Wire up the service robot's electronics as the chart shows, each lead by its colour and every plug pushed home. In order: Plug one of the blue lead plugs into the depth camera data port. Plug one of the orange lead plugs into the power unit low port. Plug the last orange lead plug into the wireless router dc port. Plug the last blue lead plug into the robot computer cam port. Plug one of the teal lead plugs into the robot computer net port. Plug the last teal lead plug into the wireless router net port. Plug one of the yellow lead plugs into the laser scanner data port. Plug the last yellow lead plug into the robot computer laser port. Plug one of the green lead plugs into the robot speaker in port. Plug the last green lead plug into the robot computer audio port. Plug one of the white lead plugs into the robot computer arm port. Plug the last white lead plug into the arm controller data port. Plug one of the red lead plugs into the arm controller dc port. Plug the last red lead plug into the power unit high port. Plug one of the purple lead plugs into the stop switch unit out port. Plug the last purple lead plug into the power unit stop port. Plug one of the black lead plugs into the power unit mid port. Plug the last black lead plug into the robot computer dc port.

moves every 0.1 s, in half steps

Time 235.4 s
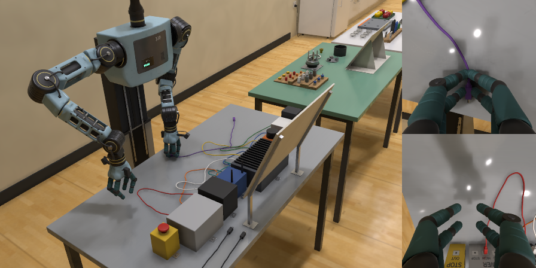C529 R412731556500600500560500580025t518479631i519521631m481521631r481479631e356625570 L451757660500600500471500404000t519505630i519494631m481488630r481511630e442686735

Lt500517501i500486500m500492501r500509501
Li500484501m500491501r500510501
Li500490501r500508501
Li500497500m500494500r500506500
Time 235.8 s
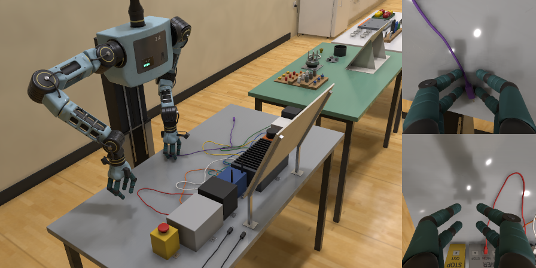C529 R412731555500600500560500580025t518479631i519521631m481521631r481479631e356626570 L451757660500600500471500404022t519519631i519481631m481481631r481520631e442686735

L501498503t500502500i500499500m500496500r500504500
L501474503
L501444503t499500500i500501500m500501500r500499500
L501424503t500493498i500510497m500510497r500490497
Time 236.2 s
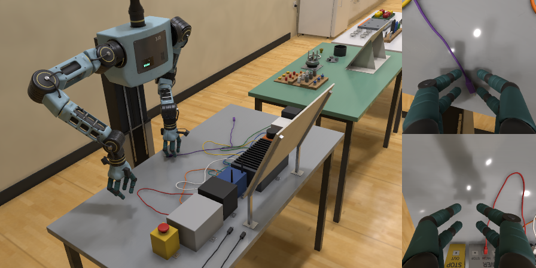C529 R412731555500600500560500580025t518479631i519521631m481521631r481479631e356626570 L451752660500600500471500404024t518521631i519480631m481478631r481522631e442686735

L501424503t500499500i500501500m500503500r500497500
L501444503t500495499i500508498m500508498r500492498
Lt500502501i500496501m500498501r500502501
Lt500502501i500496501r500502501
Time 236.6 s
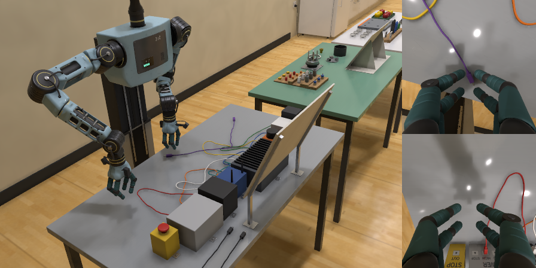C529 R412731556500600500560500580025t518479631i519521631m481521631r481479631e356626570 L451743660500600500471500404016t518517630i519485630m481483630r481517630e440685736

hold
Lm500498501
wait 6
L501500503
hold
hold
R511502532500520500500t500502499i500497499m500497499r500503499 L527496513500522500500t500501500i500499500m500499500r500501500e531510510
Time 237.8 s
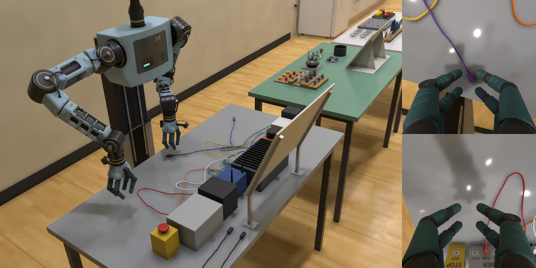C529 R412731555500600500560500580025t518479631i519521631m481521631r481479631e356625570 L451743660500600500471500404022t518519631i519481631m481480631r481519631e440685736

R522506564500542500500t500507498i500490497m500489497r500510497 L554492526500546500500e558516523
R536510604500568500500t500503499i500496499m500495499r500504499 L589486541500578500500e593518538
R548514632500586500500t500507498i500490497m500489496r500511496 L614482553500600500500i500499500r500501500e619512548
R554516650500598500500t500497502i500505502m500505502r500495502 L632478559500616500500e640502554
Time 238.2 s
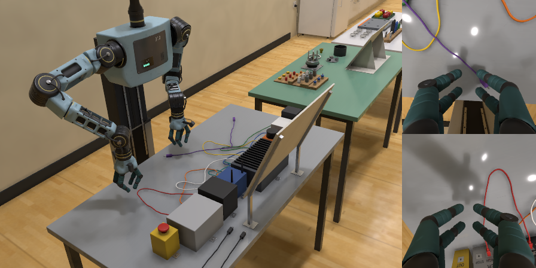C529 R417732569500600500582500557014t518484629i519514629m481514629r481486629e358629570 L463741666500600500439500421024t518520631i519480631m481480631r481520631e452687742

R557516658500604500500t500496502 L639478562500622500500e649488559
R557516658501606498500 L641476563502624501500e649470559
R557516658501606498500 L641476563502624501500e647452559
R557516658501606498500 L641474563502624501500
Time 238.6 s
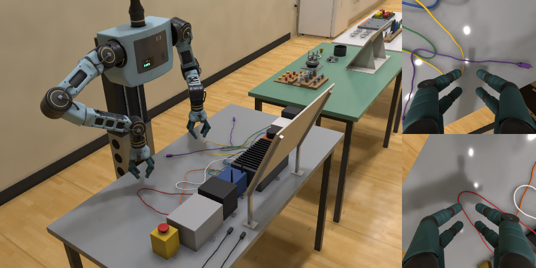C529 R426735595500600500600500502022t518481631i519519631m481519631r481481631e365643569 L486738676500600500402500480025t518520631i519479631m481480631r481521631e477683752

R556516660501606498500 L638472564500624500500
R556516660500608500500 L631460570500626500500
R555516662500608500500e575634574 L619446575500626500500
R556516660500608500500 L605428582500624500500
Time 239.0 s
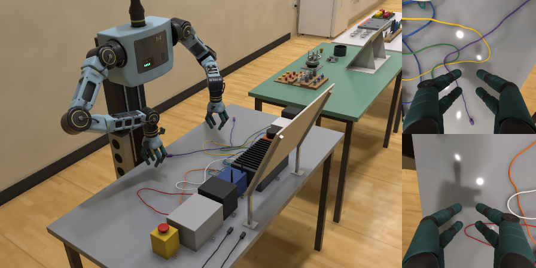C529 R436739621499600500583501444023t518480631i519520631m481519631r481480631e377666577 L508732687500600500413500550025t518520631i519479631m481480631r481521631e497668762

R556516660499606497500 L593416587500622500500
R553516657499604497500 L581408590502620501500
R552514651499600497500 L571402587502618501500
R543512632501588498500e545562628 L564398584502616501500e548224501
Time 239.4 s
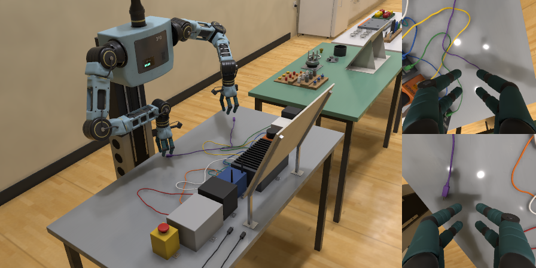C529 R446742647499600499538500407023t518480631i519520631m481519631r481480631e388684598 L523718702500600500465500594025t518520631i519479631m481480631r481521631e509637773

R536508606501572498500 L562392583502614501500e514226476
R522506566501546498500 L563392586502612501500e471268473
R509502533501524498500 L562392588500608500500
L553406579500592500500
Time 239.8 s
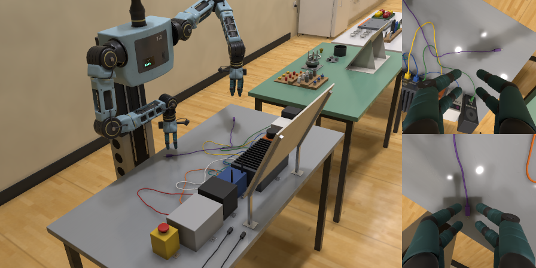C529 R450743661499600500506500400023t518480631i519520631m481519631r481480631e392689611 L533700715500600500529500596025t518520631i519479631m481480631r481521631e508597769

L542426565500574500500
L525454541500548500500
L512478521
L503492508
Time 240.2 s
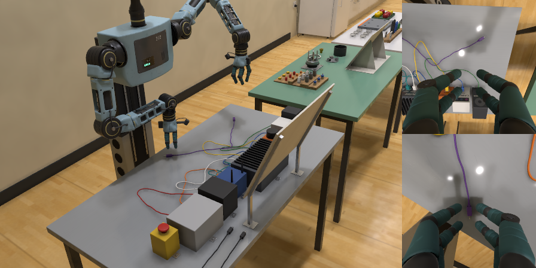C529 R450743662500600500505500400023t518480631i519520631m481519631r481480631e392689612 L539691724500600499559500581025t518520631i519479631m481480631r481521631e501588770

hold
hold
hold
hold
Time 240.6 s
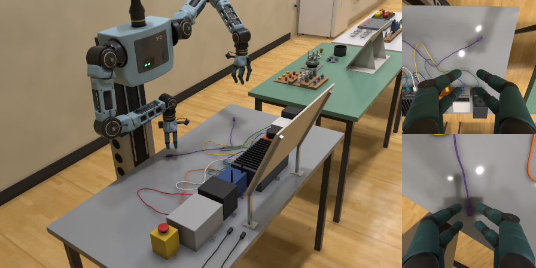C529 R450743661500600500505500400023t518480631i519520631m481519631r481480631e392689612 L539691724500600500560500580025t518520631i519479631m481480631r481521631e500588770

hold
hold
L496498498
L495498497
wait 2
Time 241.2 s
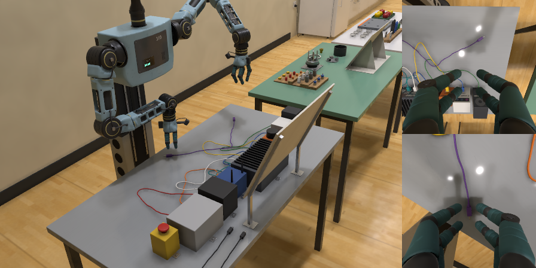C529 R451743661500600500505500400023t518480631i519520631m481519631r481480631e392689612 L539691724500600500560500580025t518520631i519479631m481480631r481521631e500588770

hold
R502528501500494500500
R504556502500490500500
R504572502501490498500
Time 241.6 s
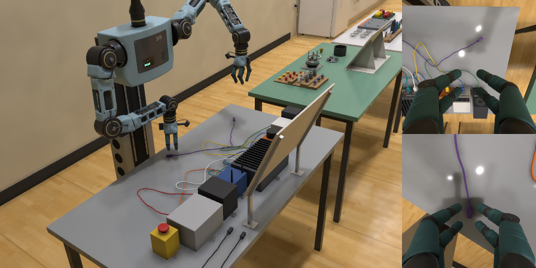C529 R451747662499600500508500400023t518480631i519520631m481519631r481480631e393689612 L539691724500600500560500580025t518520631i519479631m481480631r481521631e500588770

R502572501501492498500t500501500i500499500m500498500r500501500
R500554500t500505498i500494498m500493498r500507498
R498534499t500505500i500496500m500495500r500505500
R497516501t500505500i500496500m500495500r500505500
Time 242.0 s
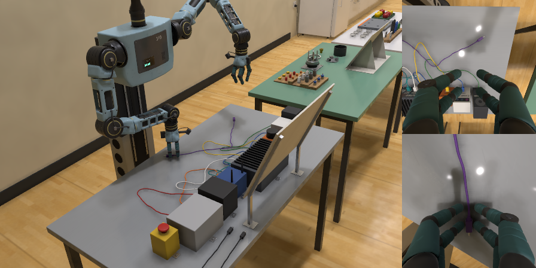C529 R452756662500600500511500401018t518483630i519517630m481516631r481483631e393690613 L539691724500600500560500580025t518520631i519479631m481480631r481521631e500588770

Rt500503501i500497501m500496501r500503501
Rt500504500i500497500m500496500r500504500
Rt500505500i500496500m500498500r500505500
Rt500505500i500496500m500500499r500500499
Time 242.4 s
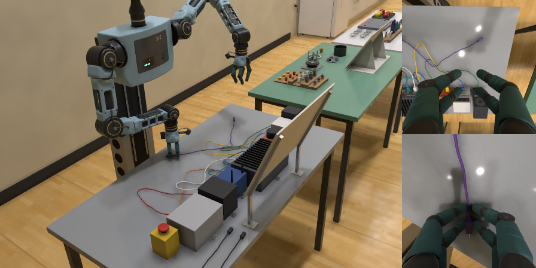C529 R452757662500600500511500401007t518490631i519512631m481514631r481487631e393690614 L539691724500600500560500580025t518520631i519479631m481480631r481521631e500588770

Rt500505500i500496500r500500499
Rt500505500i500496500r500499500
Rt500505500i500496500
Rt500505500i500496500m500501500
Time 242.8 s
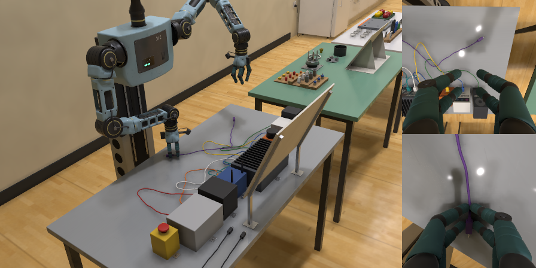C529 R452757662500600500511500401000t518494631i519510631m481514631r481486631e393690614 L539691724500600500560500580025t518520631i519479631m481480631r481521631e500588770

Rt500505500i500495500
Rt500506500i500494500
Ri500493499
Rt500505497i500494497m500497499r500504498
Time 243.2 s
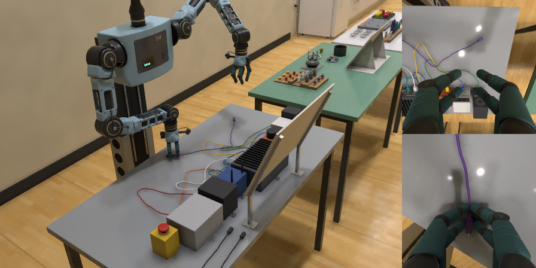C529 R452757662501600501511500401000t518495633i519510633m481515631r481486631e393690613 L539691724500600500560500580025t518520631i519479631m481480631r481521631e500588770

Rt500517490i500475486m500479491r500522490
Rt500528481i500461472m500464478r500537477
R497500496t500533476i500455462m500458469r500542468
R496474498r500540468
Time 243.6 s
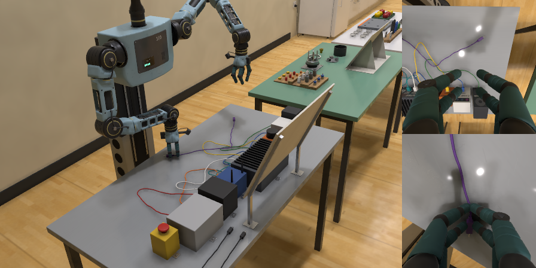C529 R451757662500600500511500401000t518497631i519507631m481512630r481490630e393690613 L539691724500600500560500580025t518520631i519479631m481480631r481521631e500588770

R494444495e500498487
R476420480500490500500e486490464
R452416457500478500500e469482441
R422438431499462502500e444466413
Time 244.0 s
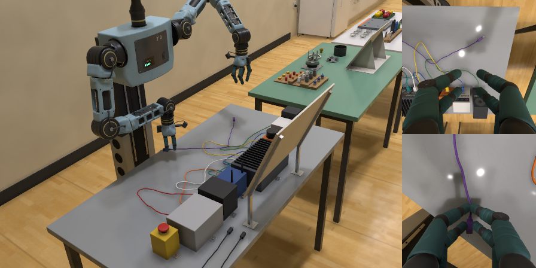C529 R447745658501600501518500402000t518497631i519507631m481512630r481490630e391688608 L539691724500600500560500580025t518520631i519479631m481480631r481521631e500588770

R398466409499452502500e424446395
R384488395499446502500e411422384
R377500387499442502500e406402386
R377502386499442502500e407382393
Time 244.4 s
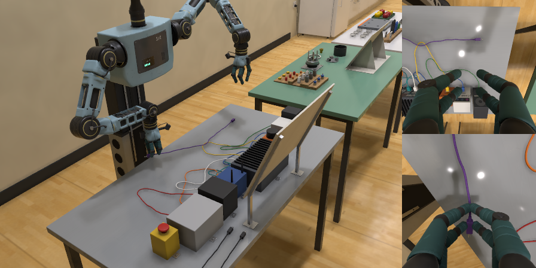C529 R429743641501600500547500412000t518498631i519507631m481512630r481490630e377677590 L539691724500600500560500580025t518520631i519479631m481480631r481521631e500588770

R380502380499442502500e411366404
R387498375499446502500
R394496369499448502500
R400494366499450502500
